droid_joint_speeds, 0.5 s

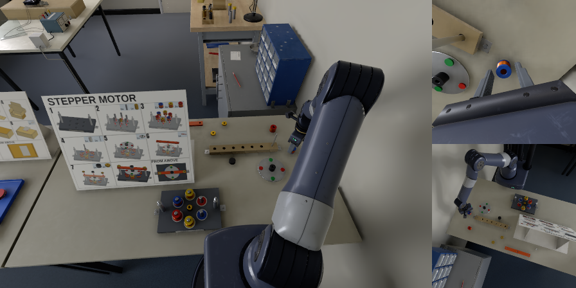R joints 27 59 74 0 47 -73, 522 -238 33, -1 1 -100, 71 -70 -1, 47. Torso joints 590. Base. Head -3 53. Camera 16 148 758, 60 -4 -80, -6 -100 0

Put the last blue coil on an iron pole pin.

[0.00, 0.03, 0.00, 0.00, -0.02, 0.00, 0.79, 0.000, 0.000, 0.000, 0.000, 0.00, 0.00]
